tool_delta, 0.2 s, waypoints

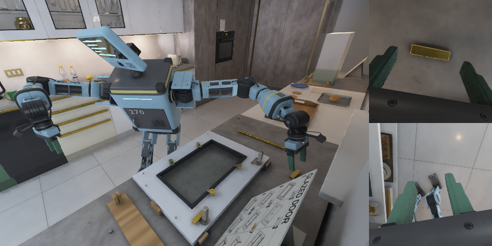R -631 447 628, 0 100 0, -90 0 43, 40. L 488 542 577, 15 96 -23, -84 0 -55, 88. Base. Camera 610, -2 47 88, 100 5 0

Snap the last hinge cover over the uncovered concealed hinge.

R500500500 L500499514500501499500 B500500500
